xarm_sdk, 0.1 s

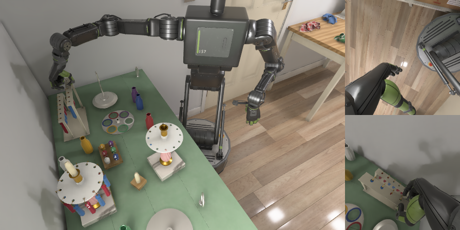R 308 -689 991, -13 21 -97, 49 -83 -25, 12, tips 18 28 107, 18 66 108, 7 43 74, -10 40 66, -21 39 59. L 84 267 698, -78 7 -62, -62 -20 76, 96, tips 15 12 123, 21 -106 124, 4 -106 125, -13 -107 122, -28 -104 102. Base. Camera 1026 -65 1630, -68 -10 -73, -13 99 -1
right.set_servo_cartesian([308.1, -689.4, 991.3, -165.3, 0.3, 30.7])
right.set_gripper_position(105)
right.move_thumb(17.5, 27.8, 106.7)
right.move_index(17.6, 65.8, 107.7)
right.move_middle(6.5, 43.4, 74.4)
right.move_ring(-10.0, 40.5, 65.9)
right.move_little(-21.1, 39.1, 59.5)
left.set_servo_cartesian([83.7, 267.1, 698.5, 129.5, 11.2, -85.8])
left.set_gripper_position(850)
left.move_thumb(15.1, 12.0, 123.1)
left.move_index(21.1, -105.7, 124.2)
left.move_middle(4.0, -106.2, 125.3)
left.move_ring(-12.5, -106.9, 121.5)
left.move_little(-28.1, -104.4, 102.2)
base.move(0.0, 0.0, 0.0)

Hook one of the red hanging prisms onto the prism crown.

right.set_servo_cartesian([307.5, -690.5, 990.1, -165.6, 0.3, 30.1])
right.set_gripper_position(108)
right.move_thumb(17.5, 27.1, 106.7)
right.move_index(17.1, 66.6, 108.1)
right.move_middle(6.5, 43.5, 73.7)
right.move_ring(-10.0, 40.4, 65.1)
right.move_little(-20.8, 39.2, 59.6)
left.set_servo_cartesian([83.9, 267.1, 698.5, 129.4, 11.2, -85.9])
